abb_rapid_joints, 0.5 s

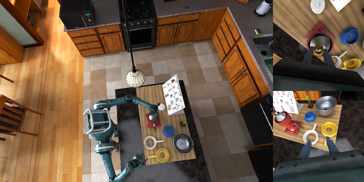R joints 11 65 23 127 -97 87 7, 422 -345 1219, 64 30 -71, 42 -91 -1, 49. L joints 93 6 -69 48 -102 108 70, 589 72 1186, 0 1 -100, 49 -87 -1, 33. Torso joints 509. Base. Camera 446 -385 2900, 0 41 -91, 99 -15 -7
T_ROB_R: MoveAbsJ [11.1,64.7,23.3,126.9,-97.3,87.5,6.6], vmax, fine, tool0;
T_ROB_R: g_MoveTo 49.3;
T_ROB_L: MoveAbsJ [93.0,6.2,-69.3,48.3,-102.3,108.0,70.3], vmax, fine, tool0;
T_ROB_L: g_MoveTo 32.9;
Set_torso [508.6];
Set_base [0.0,0.0,0.0];

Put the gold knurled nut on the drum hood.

T_ROB_R: MoveAbsJ [11.1,64.7,23.3,126.9,-97.3,87.5,6.7], vmax, fine, tool0;
T_ROB_L: MoveAbsJ [94.1,4.9,-71.7,48.0,-99.6,106.8,72.0], vmax, fine, tool0;
T_ROB_L: g_MoveTo 0.0;
Set_base [-0.3,0.2,0.0];
